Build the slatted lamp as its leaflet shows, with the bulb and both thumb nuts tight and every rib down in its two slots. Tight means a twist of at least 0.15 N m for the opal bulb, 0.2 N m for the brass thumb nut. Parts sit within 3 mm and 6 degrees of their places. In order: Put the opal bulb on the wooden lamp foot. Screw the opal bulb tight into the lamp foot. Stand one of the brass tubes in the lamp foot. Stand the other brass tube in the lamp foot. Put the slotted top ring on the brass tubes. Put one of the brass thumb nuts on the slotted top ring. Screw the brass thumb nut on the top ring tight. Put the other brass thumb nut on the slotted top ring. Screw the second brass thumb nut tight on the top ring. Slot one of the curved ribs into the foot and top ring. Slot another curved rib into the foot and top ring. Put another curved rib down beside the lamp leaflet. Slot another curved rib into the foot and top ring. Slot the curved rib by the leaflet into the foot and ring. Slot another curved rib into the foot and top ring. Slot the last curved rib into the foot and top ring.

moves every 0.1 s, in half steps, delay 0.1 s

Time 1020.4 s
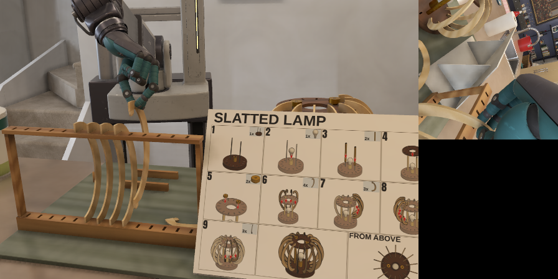C519 R461552475488588455597500475000t516541621i524556621m507556622r492529563l483531556e439513525

R514490557500502500500
R521492562
R533494560500504497500
R545496555498506496500
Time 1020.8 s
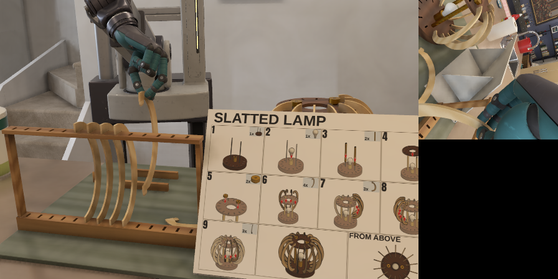C519 R466550487488588454596499474000t516541621i524556621m507556622r492529563l483531556e443512538

R552496550498508496500
R555496550498508496500
R555496547500508497500
R556498545500508497500
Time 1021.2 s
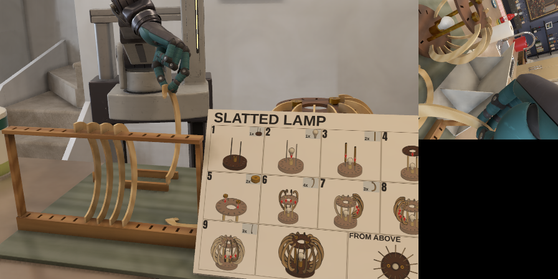C519 R478550498487588454595497468000t516541621i524556621m507556622r492529563l483531556e453513550

R557498544498508499500
R559500545498506499500
R560498543500506500500
R561498539501506498500
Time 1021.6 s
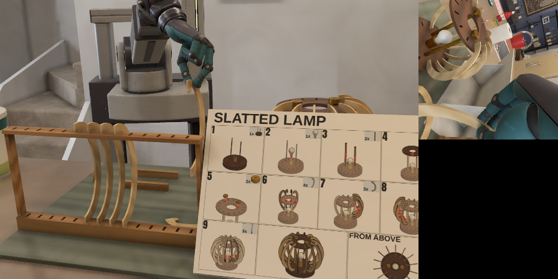C519 R490549507485587454593496463000t516541621i524556621m507556622r492529563l483531556e465514560

R562496535500504497500
R561496533498504499500
R561496536498504499500
R561496536500504500500
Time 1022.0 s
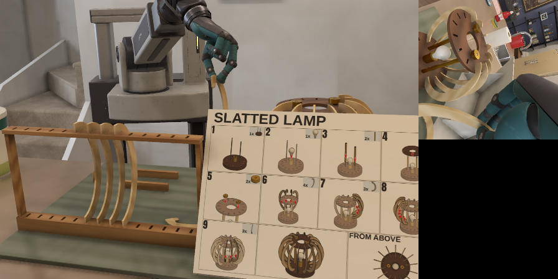C519 R506548516484587454591495459000t516541621i523556621m507556622r492529563l483531556e476513568

R563496538501504498500
R564498536
R562498535500502497500
R562498532498504499500
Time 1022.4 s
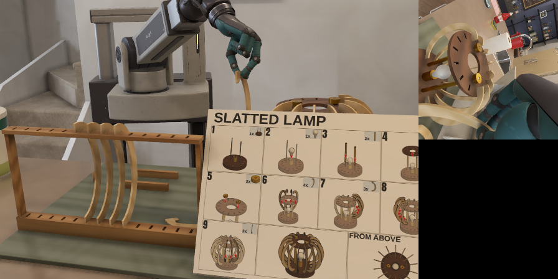C519 R519548524483587454590494457000t516541621i523556621m507556622r492529563l483531556e488513575

R562496532500504500500
R563494530500504500500t502510497i499495499m499495499
R565494529
R566496527500504497500
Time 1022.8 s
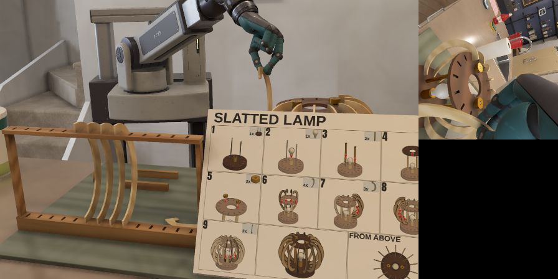C519 R533547530482587454589495454000t516542621i524556622m506556622r492529563l483531556e500512581

R566498525501504498500
R566498522500506500500
R567500517500506500500
R571500516498506499500
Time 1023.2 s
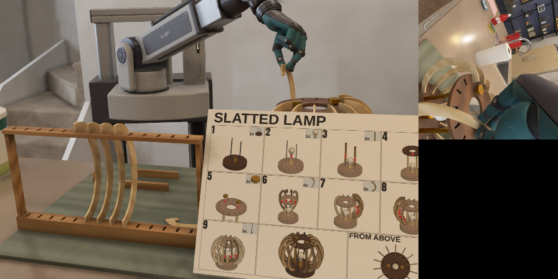C519 R546547535480587455587495451000t516541622i523556621m506556622r492529563l483531556e514512585

R572502511500506500500
R572502508500508500500
R573506504500510500500
R570512502500510500500
